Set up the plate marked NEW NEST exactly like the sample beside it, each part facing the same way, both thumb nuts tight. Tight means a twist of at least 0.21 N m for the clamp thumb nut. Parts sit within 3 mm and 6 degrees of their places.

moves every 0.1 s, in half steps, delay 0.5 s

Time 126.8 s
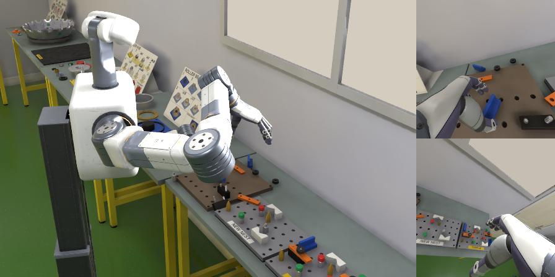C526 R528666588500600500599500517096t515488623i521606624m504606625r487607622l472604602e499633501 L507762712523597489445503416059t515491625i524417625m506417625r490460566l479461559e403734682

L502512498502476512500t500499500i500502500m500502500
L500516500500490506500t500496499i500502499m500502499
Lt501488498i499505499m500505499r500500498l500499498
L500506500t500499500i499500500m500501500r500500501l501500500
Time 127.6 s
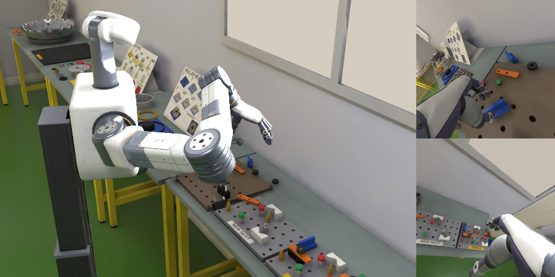C526 R528666588500600500599500517096t515488623i521606624m504606625r487607622l472604602e499633501 L507760713500600506502506400027t515475624i524433625m506432625r490460566l479461559e426734681

Li500499500
L500506500
L500514500500502500500t500497500i500502500m500502500
L500524500t500496499i500502500
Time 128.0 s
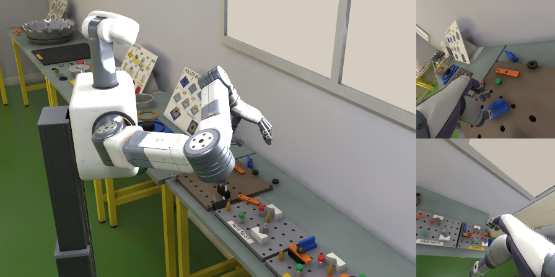C526 R528666588500600500599500517096t515488623i521606624m504606625r487607622l472604602e499633501 L507761713500600505501505400024t515473624i524433625m506433625r490460566l479461559e426734681

L500532502t500498500i500501500
L500530502t500496500i500505500m500505500
L500524502m500505500
L500514500t500496500i500505500m500505500
L500508500t500496500i500505500m500505500
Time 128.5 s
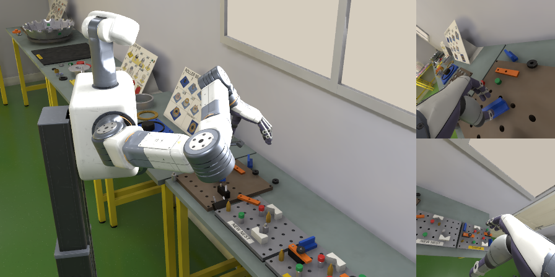C526 R528666588500600500599500517096t515488623i521606624m504606625r487607622l472604602e499633501 L507763713500600505501505400023t515472624i524434625m506434625r490460566l479461560e425734681

Lt500496500i500505500m500505500
Lt500496500i500505500m500505500
Lt500495500i500506500m500501500
Lt500496499i499502499m500502499
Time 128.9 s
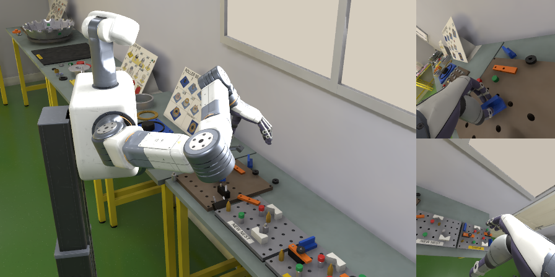C526 R528666588500600500599500517096t515488623i521606624m504606625r487607622l472604602e499633501 L507768713500600505501505400014t515468624i524439625m506439625r490460566l479461560e424735680

Lt501491497i498504498m499504498r500500498l500500498
Lt501486495i498506497m499507496r500500497l501500497
Lm499507496r500500497
L500496500t501486495i499508497m500508496r500500497l501499497
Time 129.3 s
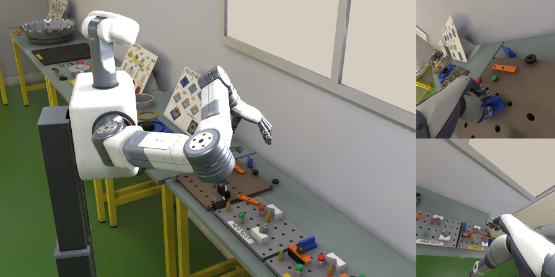C526 R528666588500600500599500517096t515488623i521606624m504606625r487607622l472604602e499633501 L507768713500600505501505400008t515466625i524443626m507443626r490460566l479461560e424735680

L500488500500502500500m500508497r500500497
L502472496500508500500r500500497l500500498
L506452486500522500500r500500497l500500498
L515438466500538500500
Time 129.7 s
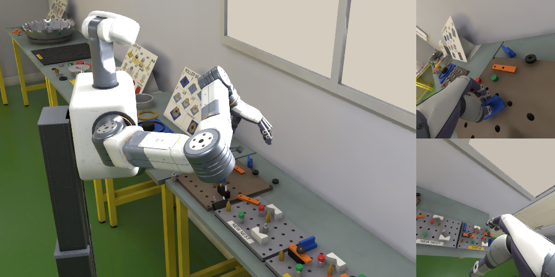C526 R528666588500600500599500517096t515488623i521606624m504606625r487607622l472604602e499633501 L507768713500600505501505400005t515464624i524444625m506443625r490460563l479461557e424735680

L525436436500554500500r500499497l500499498e493496526
L538444413500564500500e502496522
L544458397498568500500e508496514
L548472389498570500500r499499499l500499499e514496506
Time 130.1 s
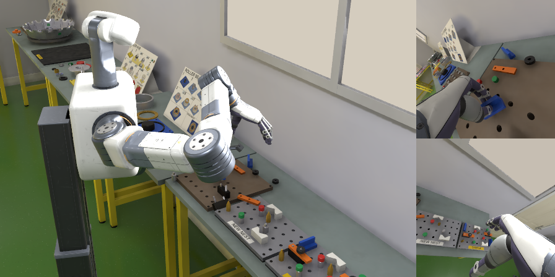C526 R528666588500600500599500517096t515488623i521606624m504606625r487607622l472604602e499633501 L507764712500600505495505400005t515464624i524444625m507444625r490460560l479460554e424734682

L550482387498568500500e518496504
L550490387500568500500e524496504
L550494385498568500500t502485495r500499499e530496505
L550498385498570498500
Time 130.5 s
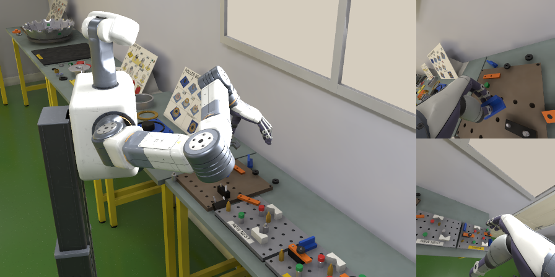C526 R527666588500600500599500517096t515488623i521606624m504606625r487607622l472604602e499633501 L514753697502600505457506410005t515464624i524444625m507444625r490459557l479459552e424734685

L552500385498570498500
L550502387498568498500
L550504387498568500500
L550504387498568500500
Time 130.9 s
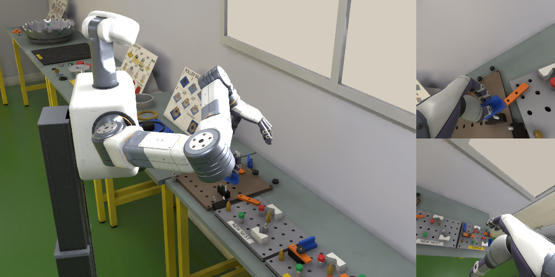C526 R528666588500600500599500517096t515488623i521606624m504606625r487607622l472604602e500633501 L523751676504600504422505437005t515464624i524444625m507444625r490458557l478458551e429733686

L552502385498570500500
L552502385496570500500e576470499
L552502385496568500500e590458510
L552506387498568500500e594452502
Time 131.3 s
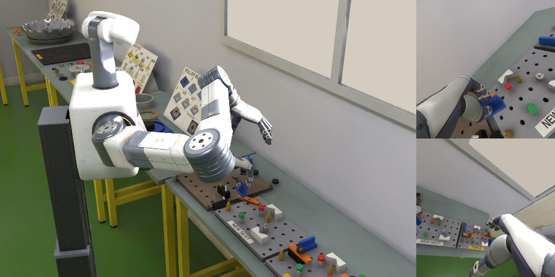C526 R528666588500600500599500517096t515488623i521606624m504606625r487607622l472604602e499633501 L532751654505600502403505478005t515464624i524444625m507444625r490458556l478458551e437731686

L552510389498568500500
L552516387496570500500
L552524389496568500500
L548534399498564498500
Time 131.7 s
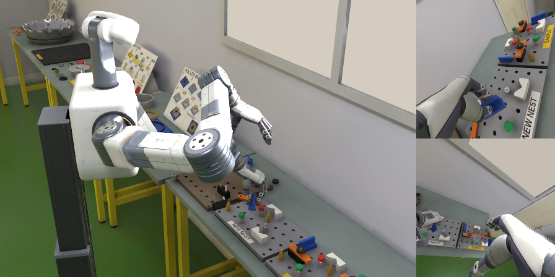C526 R528666588500600500599500517096t515488623i521606624m504606625r487607622l472604602e499633501 L542752632505600499403505524005t515464624i524444625m507444625r490458556l478458551e451726685

L538544421498556498500
L525548448498544500500
L513540474496528500500
L504526490e514488486
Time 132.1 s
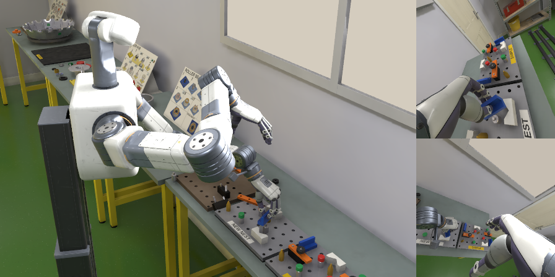C526 R528666588500600500599500517096t515488623i521606624m504606625r487607622l472604602e500633501 L552755611503600497423504564005t515464624i524444625m507444625r490458556l478458551e468717679

L500514500e508492504
L500504502500500500500e508492508
Le504496504
L500500500500500500500
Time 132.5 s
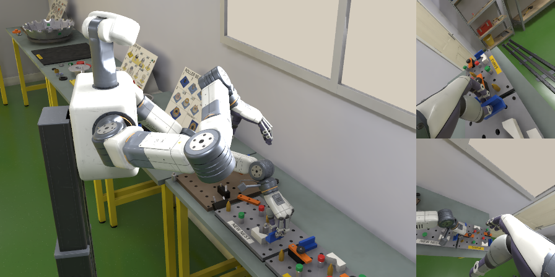C526 R528666588500600500599500517096t515488623i521606624m504606625r487607622l472604602e499633501 L557764599502600495446505584005t515464624i524444625m507444625r490458556l478458551e477710668

hold
hold
L500502500504502496500
L500504500506502494500
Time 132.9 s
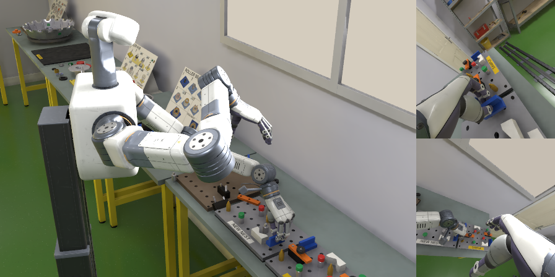C526 R528666588500600500599500517096t515488623i521606624m504606625r487607622l472604602e499633501 L557765599502600495447505585005t515464624i524444625m507444625r490458556l478458551e478709669

L500506498506502496500
hold
L500506500
L500510500
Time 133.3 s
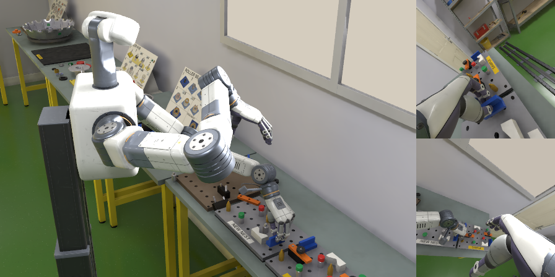C526 R528666588500600500599500517096t515488623i521606624m504606625r487607622l472604602e499633501 L557765599502600495447506585005t515464624i524444625m507444625r490458556l478458551e478709669

L500514500
L500514500e504496500
L500514500e506492504
L500512500e508492506
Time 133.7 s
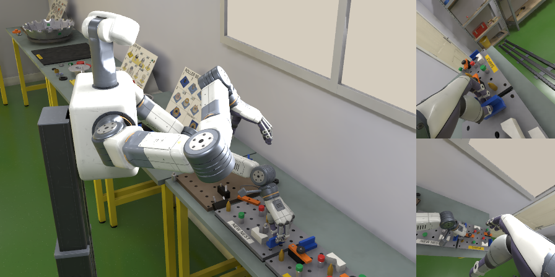C526 R528666588500600500599500517096t515488623i521606624m504606625r487607622l472604602e499633501 L557766599504600498449504586005t515464624i524444625m507444625r490458556l478458551e478709668

L500508500
hold
hold
hold
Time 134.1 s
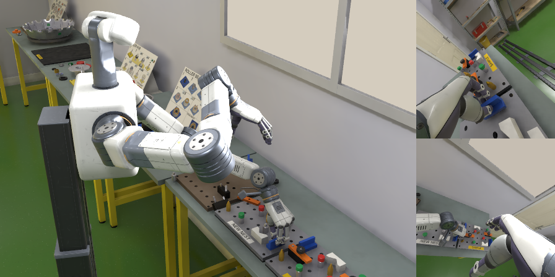C526 R528666588500600500599500517096t515488623i521606624m504606625r487607622l472604602e499633501 L557769599504600498449504586005t515464624i524444625m507444625r490458556l478458551e478709668

Lt501492498i499503499m500504498
L500498500500502498500t501500500i500501500m500501500
Lt500502500i500498500m500498500
Lt500504500i500496500m500496500
Lt500505500i500493500m500492500r500501502l500501502
Lr500503503l500501504
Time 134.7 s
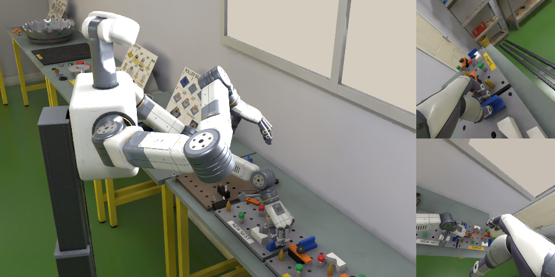C526 R528666588500600500599500517096t515488623i521606624m504606625r487607622l472604602e499633501 L557771599504600498449504586005t515464624i524444625m507444625r490458556l478458551e479708668

Lt500502500m499497500r500501506l500501503
Lr500501504l501502503
L500494502500502502500l501502503
L498480504500506502500r500500502l501501503
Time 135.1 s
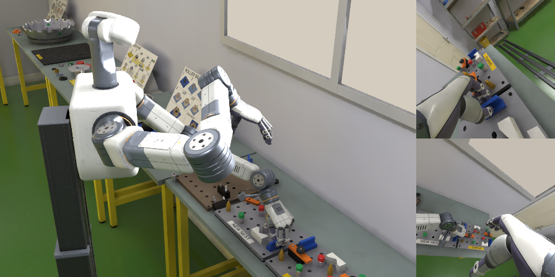C526 R528666588500600500599500517096t515488623i521606624m504606625r487607622l472604602e499633501 L557770599505600498449505586014t515469625i524440625m507439626r490458557l478459552e479708669

L492466516500514500500t500510500i499490500m500490500r500500502
L481458538500524500500r500500502l500500502
L471462559500534500500r500500502
L465468573500538502500r500500502
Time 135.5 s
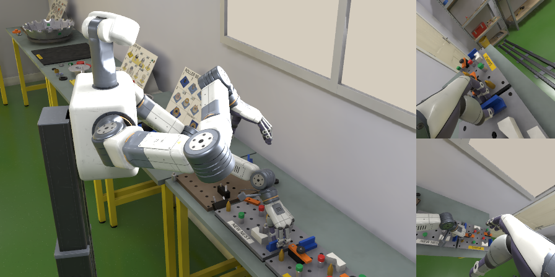C526 R528666588500600500599500517096t515488623i521606624m504606625r487607622l472604602e499633501 L557770599505600498449504586020t515471625i524436626m506436626r490460562l478461556e479708669

L460480577500540502500
L460486581500540502500
L458492581498540502500
L458494581500540504500
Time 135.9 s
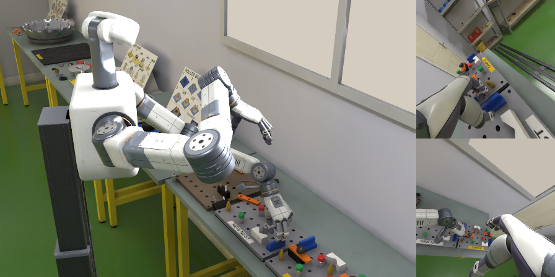C526 R528666588500600500599500517096t515488623i521606624m504606625r487607622l472604602e499633501 L554763605505600498462504592038t515480625i523427626m506427626r490460565l478461559e479707676

L458496581500540504500
L460496581500540502500
L460496581500540502500e489482548
L458496581500540502500
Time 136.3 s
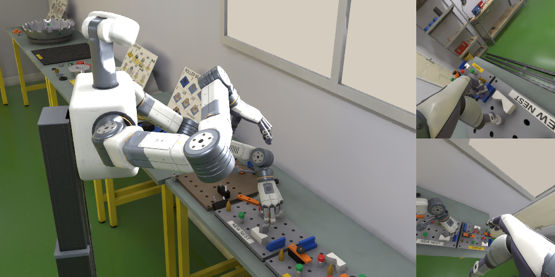C526 R528666588500600500599500517096t515488623i521606624m504606625r487607622l472604602e499633501 L547760620504600497487504599039t515481625i523426626m506426626r490460566l478461559e476707689

L458496581500540502500
L458496581500540502500
L460496581500540502500
L460496583502540502500
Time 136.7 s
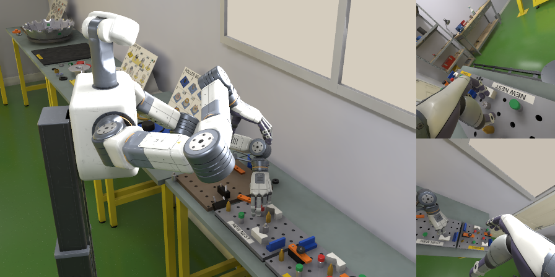C526 R528666588500600500599500517096t515488623i521606624m504606625r487607622l472604602e499633501 L539759636502600496513504599039t515481625i523426626m506426626r490460566l478461559e473705698

L460496581502540502500
L458496579502540502500
L458498579500540502500
L458500581502540502500
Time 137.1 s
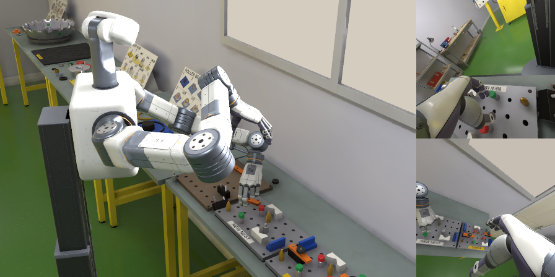C526 R528666588500600500599500517096t515488623i521606624m504606625r487607622l472604602e499633501 L531758651500600496538504592039t515481625i523426626m506426626r490460566l478461559e470702706

L460504579502540502500
L460508579502540502500
L463518571500536502500
L471526557500532502500
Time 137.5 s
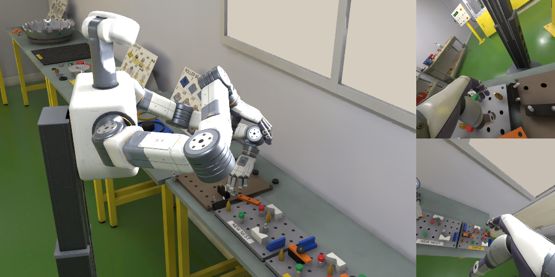C526 R528666588500600500599500517096t515488623i521606624m504606625r487607622l472604602e499633501 L523758667499600496561504579039t515481625i523426626m506426626r490460566l478461559e467699712

L479532536502524500500
L490528516502514500500
L496518504
L500510500
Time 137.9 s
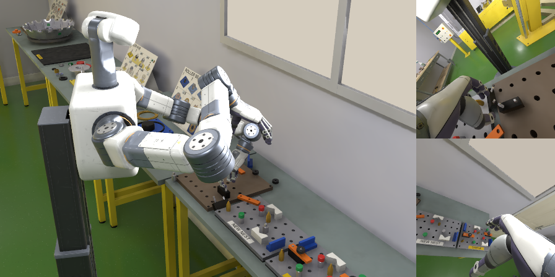C526 R528666588500600500599500517096t515488623i521606624m504606625r487607622l472604602e499633501 L515759682497600498580504560039t515481625i523426626m506426626r490460566l478461559e464697718

L502504500
hold
hold
hold
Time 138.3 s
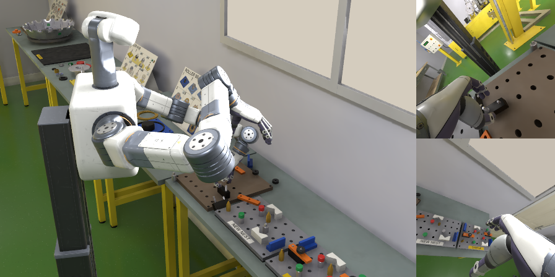C526 R528666588500600500599500517096t515488623i521606624m504606625r487607622l472604602e499633501 L512764686497600498586504551039t515481625i523426626m506426626r490460566l478461559e463698718

L502508498
L502518498500498498500t500498500i500501500m500501500e504500496
L502530498t500493499i500503499m500503499e504504494
L500534500t500494500i500505500m500506500
L500530500t500495500i500505500
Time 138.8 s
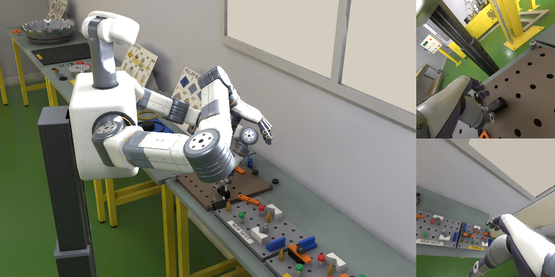C526 R528666588500600500599500517096t515488623i521606624m504606625r487607622l472604602e499633501 L513765686497600498586504551039t515481625i523426626m506426626r490460566l478461559e463698717

L498520500t500497500i500504500m500505500
L500510500t499496500i500505500m500506500
L500506500t499496500i500505500m500506500
Lt500496500i500505500m500505500
